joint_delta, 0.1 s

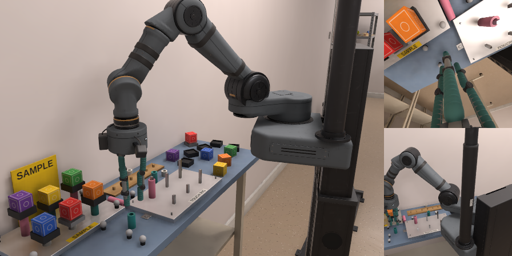R joints -38 -7 39 105 -11 43 35, 445 360 90, 0 -1 -100, 0 -100 1, 34. Torso joints 794. Base. Camera 46 1133 543, 27 -92 -29, -96 -28 0

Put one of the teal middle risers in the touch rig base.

R498499529502514456510500 B500500500
